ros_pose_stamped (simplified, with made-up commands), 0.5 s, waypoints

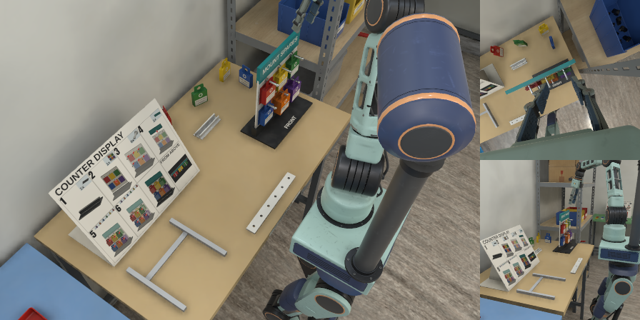R 401 -423 1221, 24 -6 -97, -19 -98 1, 56. Base. Camera -75 672 2018, 34 -52 -79, -84 -55 0
pose: {position: {x: 0.4010, y: -0.4229, z: 1.2214}, orientation: {x: 0.988, y: -0.096, z: 0.123, w: 0.017}}
gripper: {position: 0.0562}
base: {forward: 0.0000, left: 0.0000, turn_left: 0.000}

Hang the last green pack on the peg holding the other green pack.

pose: {position: {x: 0.4724, y: -0.3354, z: 1.2365}, orientation: {x: 0.979, y: -0.155, z: 0.134, w: 0.022}}
base: {forward: 0.0000, left: 0.0001, turn_left: 0.000}
